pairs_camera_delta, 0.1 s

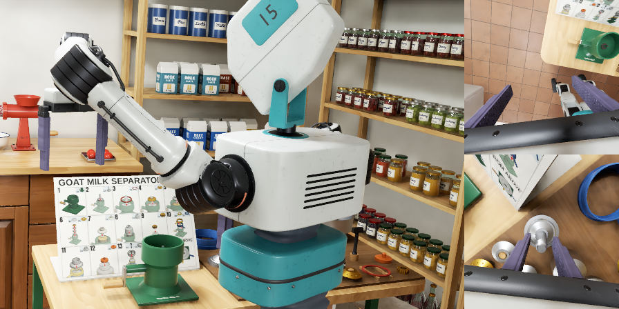R -25 277 1935, -9 98 20, 35 -15 92, 46. L -361 17 1402, -8 98 20, 72 -8 69, 128. Base. Camera 1530, 8 -98 -20

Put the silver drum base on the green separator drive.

R: position x=+0 y=+0 z=+0 rotation rx=+0.0 ry=+0.0 rz=+0.0 grip=-40 | L: position x=+0 y=+0 z=+0 | base forward=+0 left=+0 turn_left=+0.0
